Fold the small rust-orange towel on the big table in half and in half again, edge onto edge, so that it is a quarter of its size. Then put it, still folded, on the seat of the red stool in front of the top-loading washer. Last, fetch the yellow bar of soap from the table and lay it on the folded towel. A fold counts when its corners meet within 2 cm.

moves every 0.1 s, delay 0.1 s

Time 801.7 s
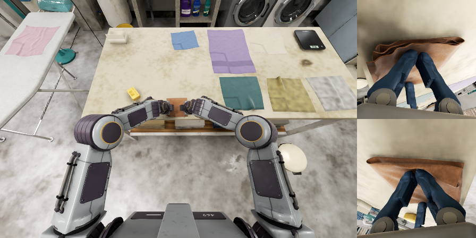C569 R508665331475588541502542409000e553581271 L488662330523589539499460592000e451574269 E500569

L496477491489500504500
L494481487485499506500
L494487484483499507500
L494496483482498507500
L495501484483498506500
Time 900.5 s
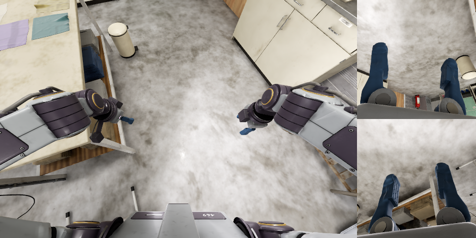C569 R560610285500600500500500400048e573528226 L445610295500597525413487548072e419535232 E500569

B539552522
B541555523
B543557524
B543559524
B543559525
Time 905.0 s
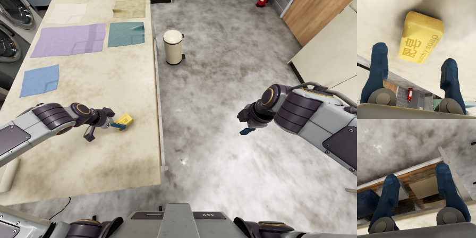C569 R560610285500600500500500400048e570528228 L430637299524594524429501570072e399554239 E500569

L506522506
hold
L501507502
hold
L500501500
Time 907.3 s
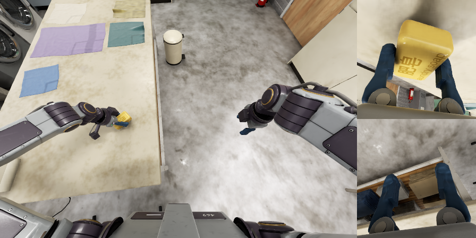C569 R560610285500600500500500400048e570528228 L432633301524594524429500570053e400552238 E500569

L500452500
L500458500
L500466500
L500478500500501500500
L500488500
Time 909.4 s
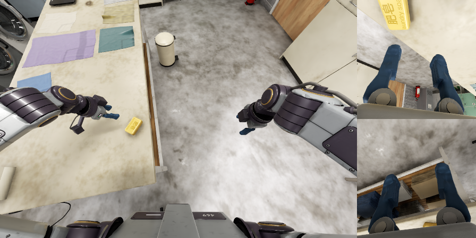C569 R560610286500600500500500400048e571528228 L432616302524594524430500571040e403545232 E500569

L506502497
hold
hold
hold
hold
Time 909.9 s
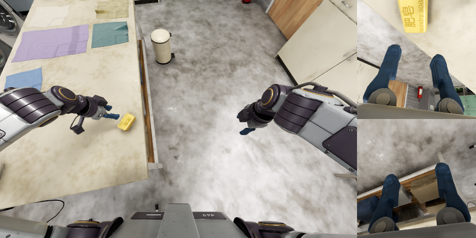C569 R560610285500600500500500400048e570528228 L433616301524594524429500571040e402545233 E500569

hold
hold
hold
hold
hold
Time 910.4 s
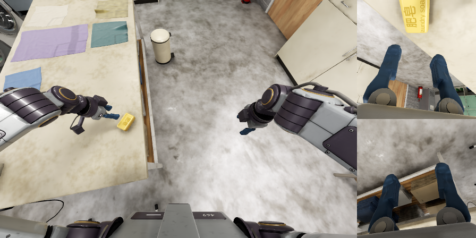C569 R560610285500600500500500400048e570528228 L432616301524594524429500571040e402545232 E500569

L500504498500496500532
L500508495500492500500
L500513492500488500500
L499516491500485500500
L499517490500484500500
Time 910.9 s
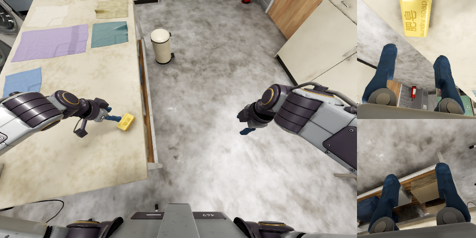C569 R560610285500600500500500400048e570528228 L432619299521594527422500562059e401546232 E500569

L499517490500483500500
L500515491500485500500
L500513492500487500500
L500509495500491500500
hold
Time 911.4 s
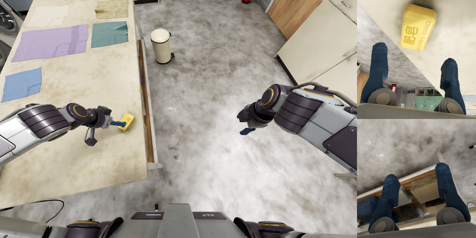C569 R560610285500600500500500400048e570528228 L432626296515594531410500544072e399548231 E500569

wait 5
L499501500
hold
hold
hold
L502508502
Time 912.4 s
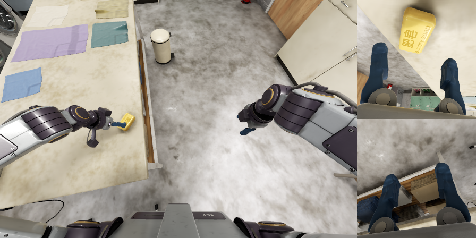C569 R560610285500600500500500400048e570528228 L432626296515594531410500544072e399548231 E500569

L504516505
L506525508
L507529510500500499500
L507531510
L506530509
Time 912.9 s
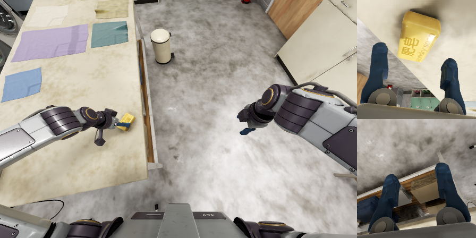C569 R560610285500600500500500400048e570528228 L434635299515594530410500544072e401551238 E500569

L504526508
L503521507
L502513505
hold
hold
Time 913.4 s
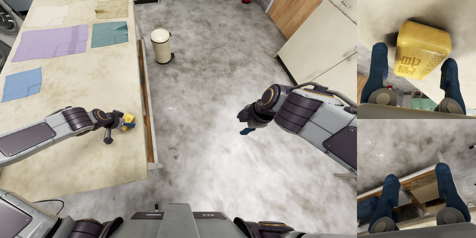C569 R560610285500600500500500400048e570528228 L435644301516594531410501544072e402555244 E500569

hold
L500500500500500500468
hold
hold
hold
hold
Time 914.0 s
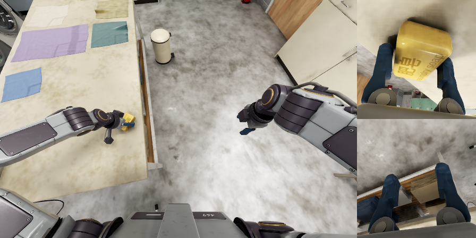C569 R560610285500600500500500400048e570528228 L435644301516594531410501544054e402555244 E500569

hold
hold
hold
hold
hold
L500488500
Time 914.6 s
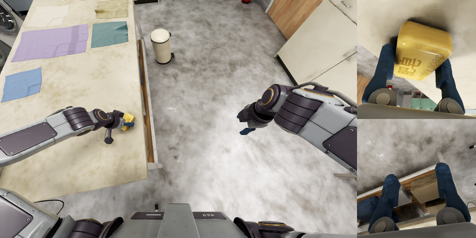C569 R560610285500600500500500400048e570528228 L435644301516594531410501544053e402555244 E500569

L500475500
L500460500
L500452500e501481481
L500450500e502482481
L500452500e503483483
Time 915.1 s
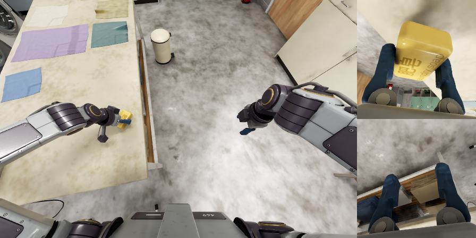C569 R560610285500600500500500400048e570528228 L435629301516594531410500544053e402549237 E500569

L501458501e505485486
L501466500e505488489
L500478500
L500488500500500501500
hold
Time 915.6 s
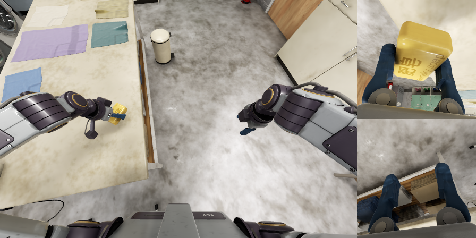C569 R560610285500600500500500400048e570528228 L435616301515594531410500544053e404544233 E500569

hold
hold
hold
B499498499
B496493494
L501500500 B491484487
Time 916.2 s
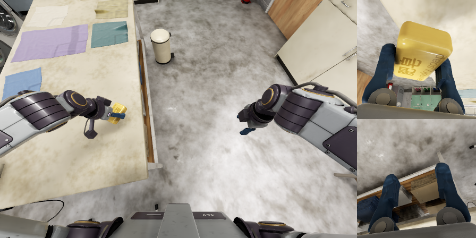C569 R560610285500600500500500400048e570528228 L435616301515594531410500544053e404544233 E500569

B485474480
B480466474
B476459469
B472452463
B468447459
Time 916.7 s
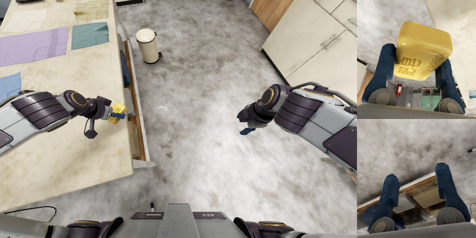C569 R560610285500600500500500400048e570528228 L435616301515594531410500544053e404544233 E500569

B465443456
B464441454
B463439452
B463439452
B463439453
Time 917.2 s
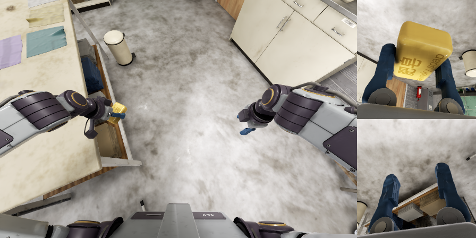C569 R560610285500600500500500400048e570528228 L436616301515594531410500544053e404544233 E500569

B465442454
B467445457
B470450461
B474456466
B478463471
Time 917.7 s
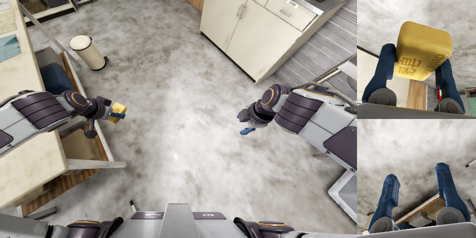C569 R560610285500600500500500400048e570528228 L436616301515594531410500544053e404544233 E500569

B483471477
B488479483
B493487490
B497494496
B496492495
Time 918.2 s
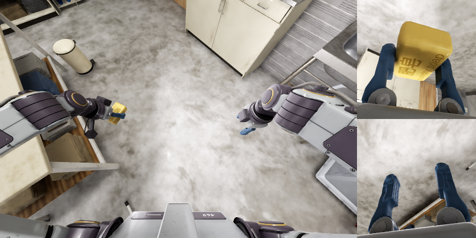C569 R560610285500600500500500400048e570528228 L436616301515594531410500544053e404544233 E500569

B493484487
B487472478
B482461471
B478453465
B475447460
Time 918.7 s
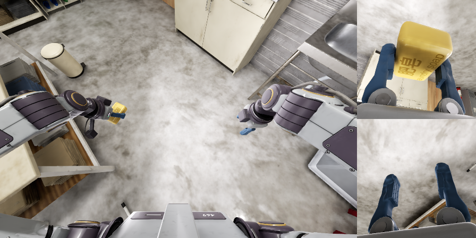C569 R560610285500600500500500400048e570528228 L435616301515594531410500544053e404544233 E500569

B472442456
B470438453
B469437452
B470438452
B471440454
